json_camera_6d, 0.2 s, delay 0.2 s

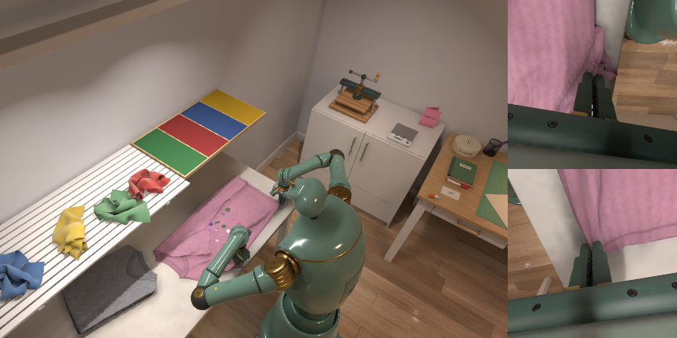R 150 182 1962, -7 71 70, -81 -45 38, 4. L -79 432 1676, -8 71 70, 70 54 -47, 4. Base. Camera 2302, 8 -71 -70
{"right": {"position": [0.150, 0.182, 1.962], "rotation": [-0.583, 0.542, -0.605, -0.809, -0.450, 0.377], "gripper": 0.004}, "left": {"position": [-0.079, 0.432, 1.676], "rotation": [0.708, -0.455, 0.540, 0.701, 0.540, -0.466], "gripper": 0.004}, "base": [0.000, 0.000, 0.000]}

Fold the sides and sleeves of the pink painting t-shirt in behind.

{"right": {"position": [0.151, 0.185, 1.964], "rotation": [-0.583, 0.541, -0.606, -0.809, -0.455, 0.373], "gripper": 0.002}, "left": {"position": [-0.075, 0.437, 1.678], "rotation": [0.710, -0.453, 0.539, 0.699, 0.539, -0.469], "gripper": 0.001}, "base": [0.000, 0.000, 0.000]}
